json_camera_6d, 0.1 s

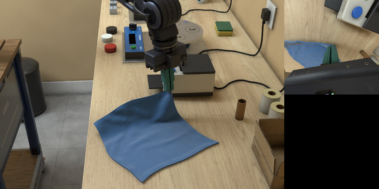R 77 -24 1061, 11 86 50, 83 -36 43, 2. Camera 1574, -1 -83 -56
{"arm": {"position": [0.077, -0.024, 1.061], "rotation": [-0.551, -0.365, 0.751, 0.827, -0.360, 0.432], "gripper": 0.002}}

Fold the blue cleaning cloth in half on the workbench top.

{"arm": {"position": [0.135, -0.013, 1.072], "rotation": [-0.511, -0.323, 0.796, 0.841, -0.380, 0.386], "gripper": 0.003}}
